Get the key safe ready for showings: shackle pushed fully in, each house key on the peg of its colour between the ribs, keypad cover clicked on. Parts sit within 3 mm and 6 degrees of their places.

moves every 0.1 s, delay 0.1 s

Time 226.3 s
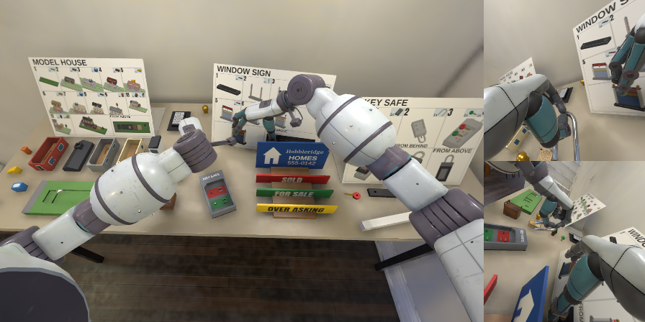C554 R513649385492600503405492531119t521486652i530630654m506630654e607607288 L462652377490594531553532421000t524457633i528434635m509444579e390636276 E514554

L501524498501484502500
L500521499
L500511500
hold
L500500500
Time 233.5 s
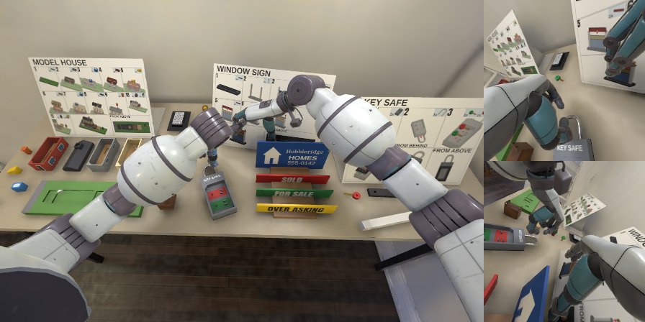C554 R513649385492600503405492531119t521486652i530630654m506630654e607607288 L470659365505599489566489426011t524464633i526420635m509446593e396635286 E514554

L500500500
hold
L501494501e487484516
L500484502e470460535
L494475507500504500500t500501500i500499500e463450539
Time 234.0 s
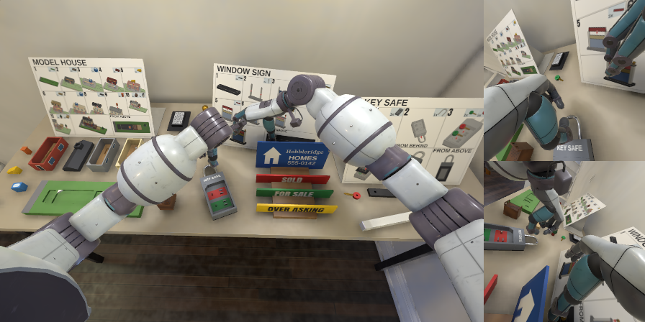C554 R513649385492600503405492531119t521486652i530630654m506630654e607607288 L470657365505599489566489426012t524464633i526419635m509446593e391628292 E514554

L485470515500514500500e462454524
L478474524500523499500e460460509
L471482532500530498500
L468494535500534498500t500501500i500499500
L466499538501535498500
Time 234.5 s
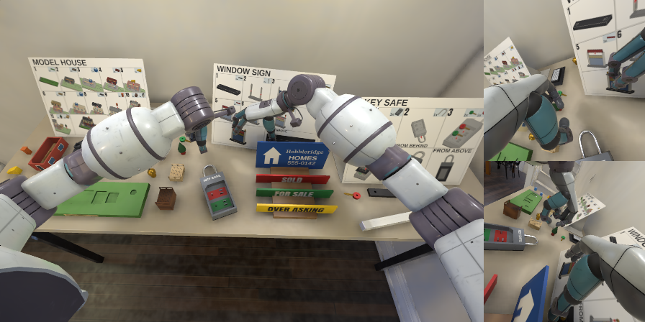C554 R513649386492600503405492531119t521486652i530630654m506630654e607607288 L462647374501599488542489410013t524465633i526418635m509446593e375610298 E514554

L467498539502536497500t500501500
L468499538502536497500
R500500500 L469501537501535497500t500501500i500499500
L468503536501534497500
L470509534501532497500
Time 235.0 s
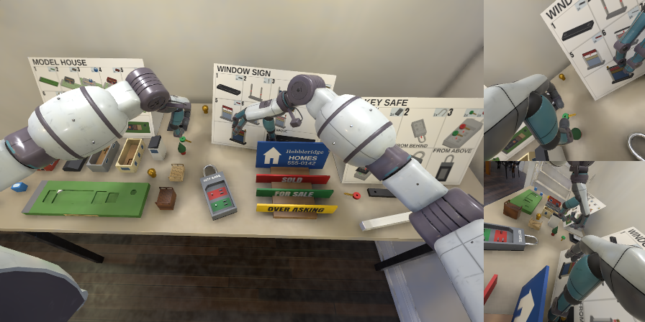C554 R513649386492600503405492531119t521486652i530630654m506630654e607607288 L446647393495599489481489402015t524466633i526417635m509446593e359593295 E514554

L475525527502525497500
L484538519501517497500e504505501
L492539509501509498500e505509500
L498528504
L500515500501500500500
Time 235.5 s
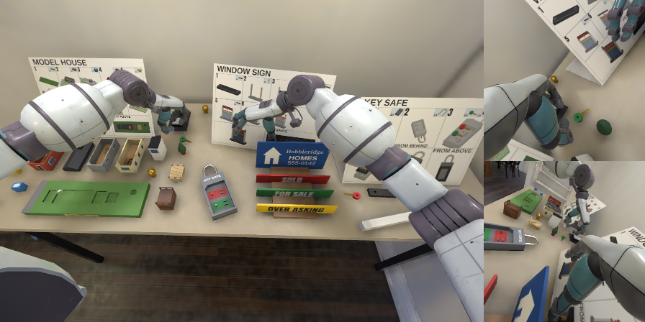C554 R513649385492600503405492531119t521486652i530630654m506630654e607607288 L436659405495600492445491417015t524467633i526417635m509446593e359591295 E514554

L501505500
hold
hold
hold
L505507497
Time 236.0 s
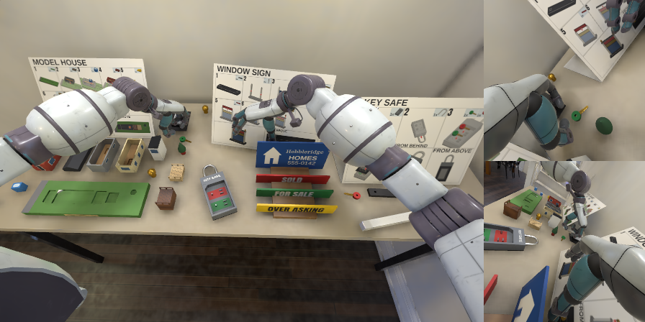C554 R513649385492600503405492531119t521486652i530630654m506630654e607607288 L436663405495600493445491417015t524467633i526417635m509446593e359593295 E514554

L509515494500499500500
L510520493
L506518496
L503515499
L501512499
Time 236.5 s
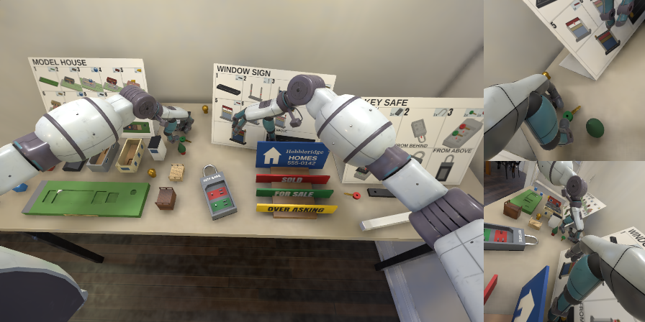C554 R513649385492600503405492531119t521486652i530630654m506630654e607607288 L439671403495600493446491416015t524467633i526417635m509446593e361597294 E514554

hold
L499502500
hold
Lt500497500i500504500
Lt500495500i500505500
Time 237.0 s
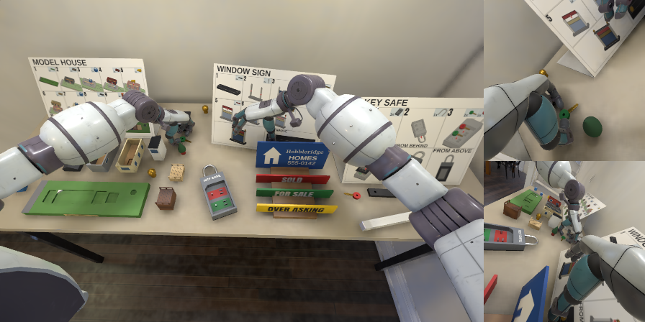C554 R513649385492600503405492531119t521486652i530630654m506630654e607607288 L439673403495600493446491416015t524467633i526417635m509446593e362598294 E514554

Li500505500
Li501505500
Li501505500
Lt500501500i501505500
Lt500501499i500501499m500500499
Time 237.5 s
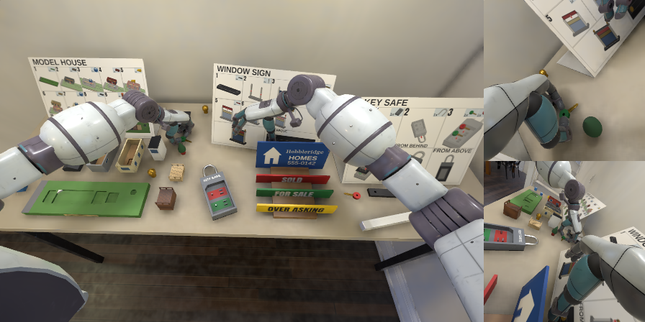C554 R513649385492600503405492531119t521486652i530630654m506630654e607607288 L439673403495600493446491416007t524463633i527424636m509446593e362598294 E514554

Lt500497498i500503498m500500497
Lt501494497i501504497m500501496
Lm500500496
Lt501492498i501507498m500500496
Li501507497m500500496
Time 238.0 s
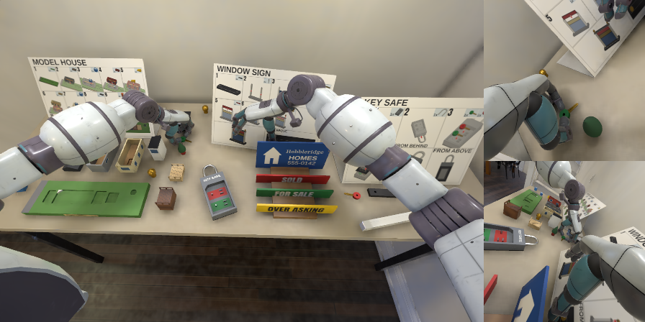C554 R513649385492600503405492531119t521486652i530630654m506630654e607607288 L439673403495600493446491416007t525463633i527425635m509446588e362598294 E514554

Lm500500496
L500498500i501507497m500500496
L500496500m500500496
L501493500m500500496
L501491500m500499497
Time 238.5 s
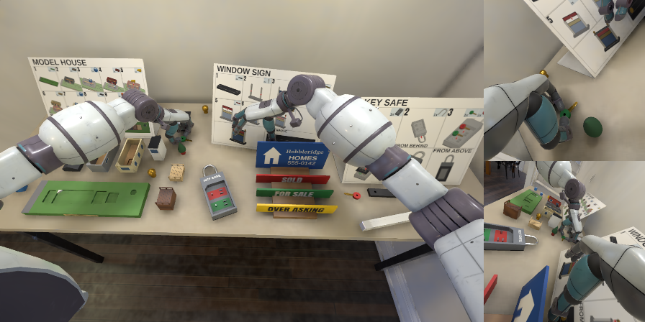C554 R513649385492600503405492531119t521486652i530630654m506630654e607607288 L439672403495600493446491416007t525462633i527425636m509446582e361597294 E514554

L500488500
L500485501m500498498
L500484501
L500487501
hold
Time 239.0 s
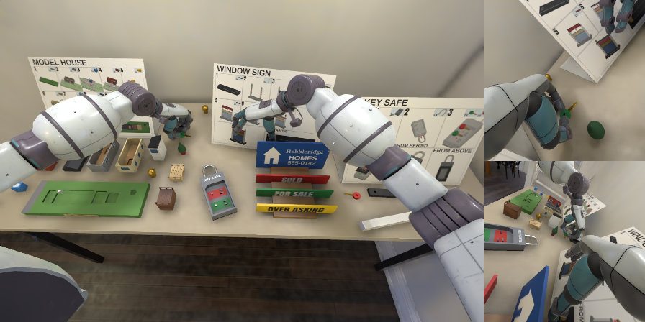C554 R513649385492600503405492531119t521486652i530630654m506630654e607607288 L440665403495600493446492416008t525462634i527425636m509444578e360595295 E514554

hold
hold
hold
L500488500
L501475499
L504460492500498500500
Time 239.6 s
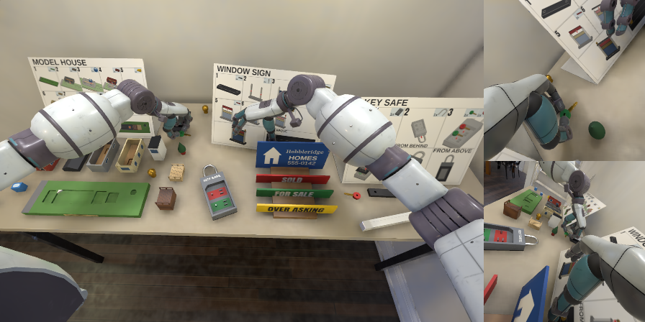C554 R513649385492600503405492531119t521486652i530630654m506630654e607607288 L440661403495600493446492416008t525462634i527425636m509444578e359593295 E514554

L510457480499495501500
L518466464499491502500
L526483449498487502500
L530496440498485503500e494501489
L532497439498485503500e499506493
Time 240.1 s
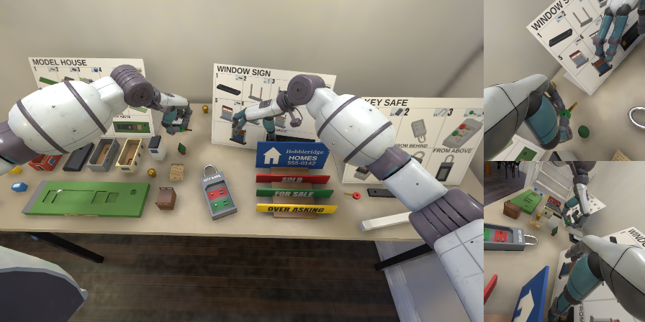C554 R513649385492600503405492531119t521486652i530630654m506630654e607607288 L448647387494599491459490409008t525462634i527425636m509444578e354588291 E514554

L533499438498485503500
L533501438497485502500
L532502438497485502500
L531501439497485503500
L532501439497485503500
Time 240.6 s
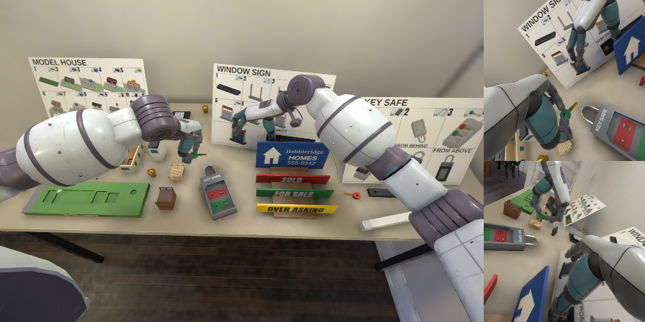C554 R513649385492600503405492531119t521486652i530630654m506630654e607607288 L462646358494599487482486403008t525462634i527425636m509444578e356595288 E514554

L533501440497486503500
L531509444497487503500e536541503
L527520452497488503500e534538498
L516533470497493502500e521527491
L507541487498497501500e507516487
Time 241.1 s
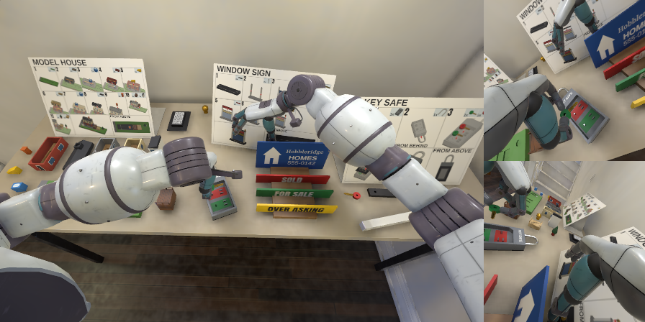C554 R513649386492600503405492531119t521486652i530630654m506630654e606607288 L478651328495598482508483402008t525462634i527425636m509444578e372617287 E514554

L500538497
L500527500
L500514500
hold
L500500500
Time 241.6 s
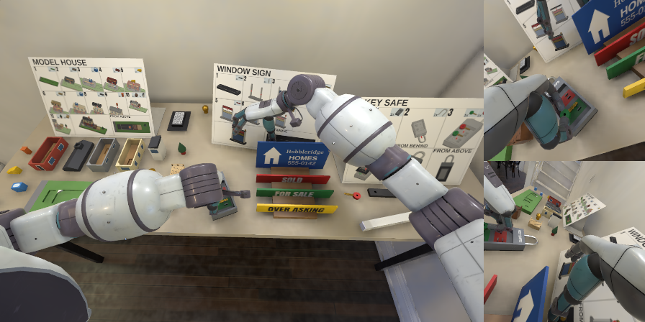C554 R513649385492600503405492531119t521486652i530630654m506630654e607607288 L479665326494598480510481402008t525462634i527425636m509444578e373619283 E514554

hold
hold
L500502500500502500500
L500504500500503500500
L499505500
L499504500
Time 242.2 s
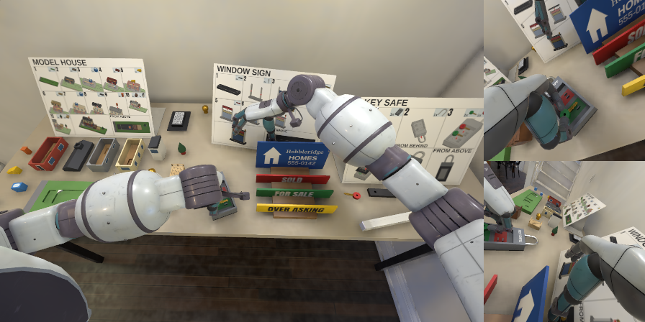C554 R513649385492600503405492531119t521486652i530630654m506630654e607607288 L478666326493598481508481402008t525462634i527425636m509444578e372619283 E514554

L500503500
L501503500
L500503500
L500503500
hold
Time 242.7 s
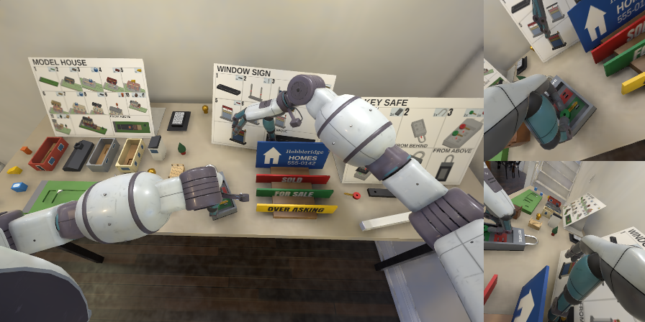C554 R513649385492600503405492531119t521486652i530630654m506630654e607607288 L478667326493598481507481402008t525462634i527425636m509444578e372619282 E514554

hold
hold
Lt500494498i501505498
Lt500498499i500502499
Lt500501500i500499500
hold
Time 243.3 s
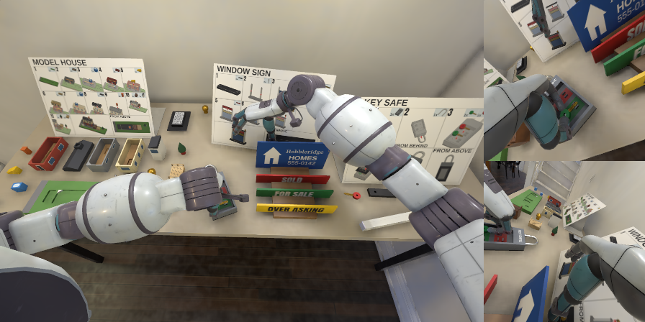C554 R513649385492600503405492531119t521486652i530630654m506630654e607607288 L478668326493598481507481402008t525462634i527425636m509444578e372619282 E514554

Lt500502500i500499500
Lt500502500i500497500m500500502
Lt500505500i499493500m500501507
Lt500507501i499491500m500502509
Lt500505500m500502509
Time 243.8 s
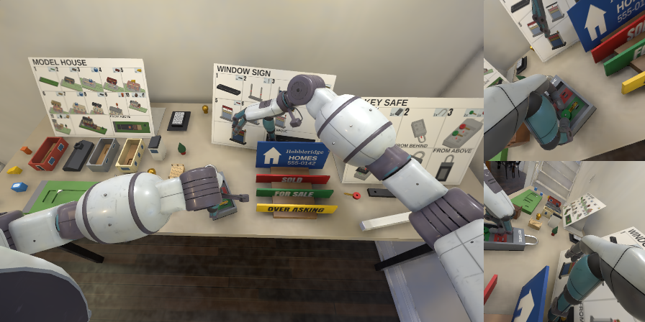C554 R513649385492600503405492531119t521486652i530630654m506630654e607607288 L478668326493598481507481402014t524466634i526420636m509445583e372619282 E514554

Lt500502500m500500507
Lm500500505
L500498501
L499496502
L499493502
